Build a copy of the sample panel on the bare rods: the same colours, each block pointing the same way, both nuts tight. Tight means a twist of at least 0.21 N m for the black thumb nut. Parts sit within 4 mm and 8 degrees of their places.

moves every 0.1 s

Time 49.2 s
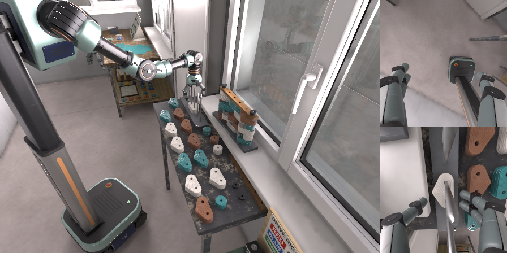C539 R508668531502600494405500468063t500459646i512539647m488539647e449602479 L347650602500600500579500438126t500575645i512426647m488426647e293619549

R498467499500502500500
R498457498501505500500
R497451497501507499500
R494455496501512498500
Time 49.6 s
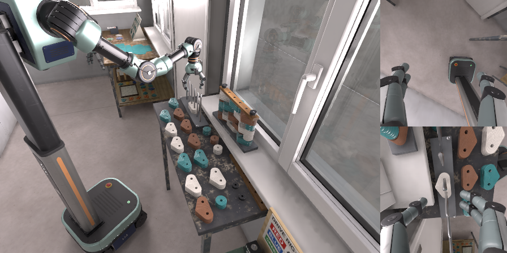C539 R507650530503600495403502476063t500459646i512539647m488539647e450603476 L347650602500600500579500438126t500575645i512426647m488426647e293619549

R490466496502516498500
R488476495503518499500
R487483494503519498500
R487491493503519498500
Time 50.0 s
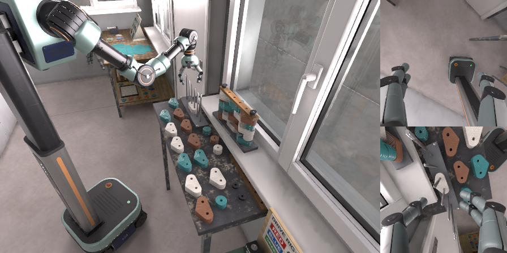C539 R502641528506600498400506502063t500459646i512539647m488539647e448606473 L347650602500600500579500438126t500575645i512426647m488426647e293619549

R486494493504519499500
R486497493504519499500
R486499493503519499500
R486500494503519500500
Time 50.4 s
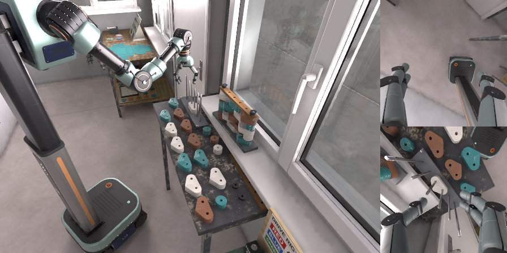C539 R497640526507600502405506530063t500459646i512539647m488539647e445610468 L347650602500600500579500438126t500575645i512426647m488426647e294619549

R486500495503519500500
R488501495503518500500
R488503494503519500500
R489503494503519500500
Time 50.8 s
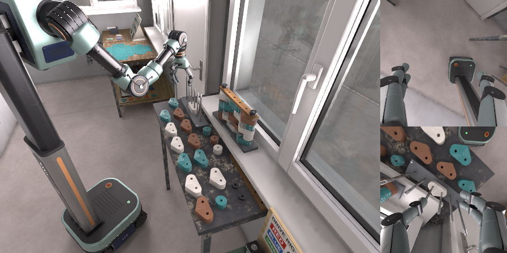C539 R492641524508600504417505555063t500459646i512539647m488539647e442613464 L347650602500600500579500438126t500575645i512426647m488426647e294619549

R489504494503519500500
R489504495502518501500
R489505496502518501500
R489505496502519501500
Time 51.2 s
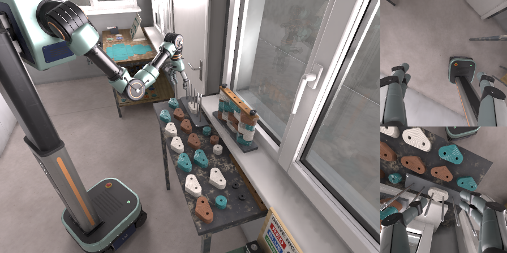C539 R487643522509599505435502576063t500459646i512539647m488539647e438616461 L347650602500600500579500438126t500575645i512426647m488426647e294619549

R490505495502519501500
R490505495502518502500
R490506495502518502500
R490507495502519502500
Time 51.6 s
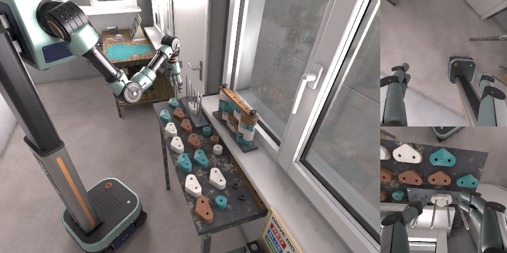C539 R483646520508600506458498591063t500459646i512539647m488539647e435618458 L347650602500600500579500438126t500575645i512426647m488426647e294619549

R490507495501519502500
R491507496501519502500
R491507496501519501500
R491506496501519501500
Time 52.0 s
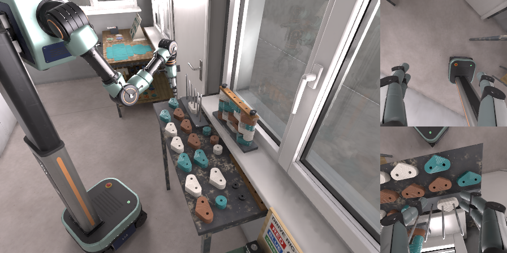C539 R480649519507600505485496599063t500459646i512539647m488539647e432620456 L347650602500600500579500438126t500575645i512426647m488426647e294619549

R491506495501518502500
R491507495501518502500
R491508496501518502500
R491509496500518502500
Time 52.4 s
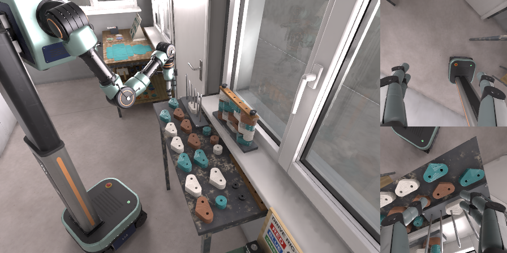C539 R476653517505600505512495599063t500459646i512539647m488539647e429621455 L347650602500600500579500438126t500575645i512426647m488426647e294619549

R492509496500519502500
R492509496500519501500
R491510495500519501500
R491510495500518502500
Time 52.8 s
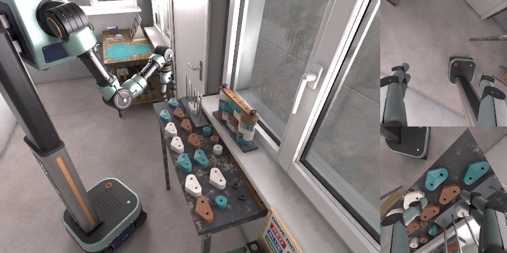C539 R472657516504600503539496592063t500459646i512539647m488539647e425623453 L347650602500600500579500438126t500575645i512426647m488426647e294619549

R492510495500519502500
R493511496500519501500
R493511496500519501500
R493512496500519502500
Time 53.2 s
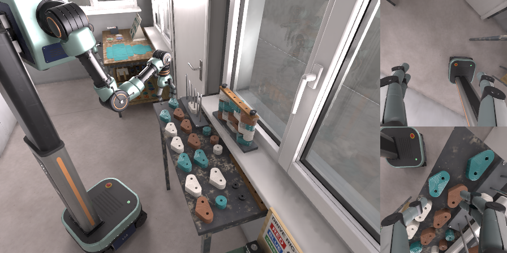C539 R470662514503600502563497578063t500459646i512539647m488539647e422624452 L347650602500600500579500438126t500575645i512426647m488426647e294619549

R493514496500519502500
R493515497500519501500
R493516497500518501500
R493519496500518501500
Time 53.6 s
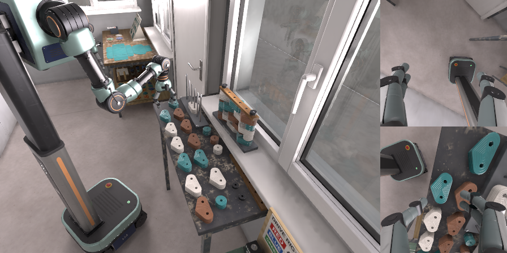C539 R467669513501600501582499557063t500459646i512539647m488539647e419624451 L347650602500600500579500438126t500575645i512426647m488426647e294619549

R494521496499518501500
R496521497499516500500
R497520497500513500500
R497518498500510500500
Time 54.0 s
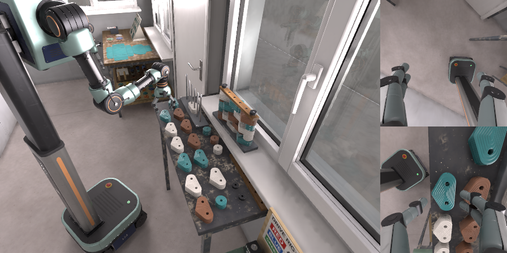C539 R465677512500600500592500540063t500459646i512539647m488539647e416625450 L347650602500600500579500438126t500575645i512426647m488426647e294619549

R499515499500507500500
R499508500500504500500
R500502499
R500499499501500500500
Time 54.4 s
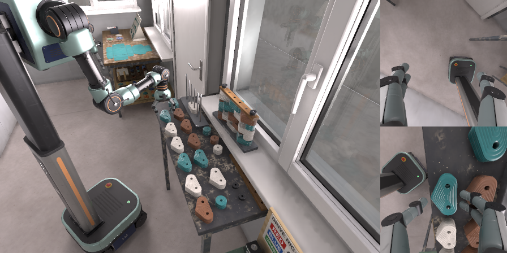C539 R465682512500600499594500533063t500459646i512539647m488539647e415625450 L347650602500600500579500438126t500575645i512426647m488426647e294619549

hold
hold
hold
R499501499
R499503499
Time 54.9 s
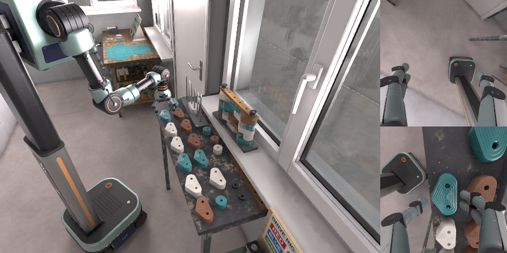C539 R465682512500600500594500533063t500459646i512539647m488539647e415625450 L347650602500600500579500438126t500575645i512426647m488426647e294619549

R499505499
R500505499
R500505499
R500505499
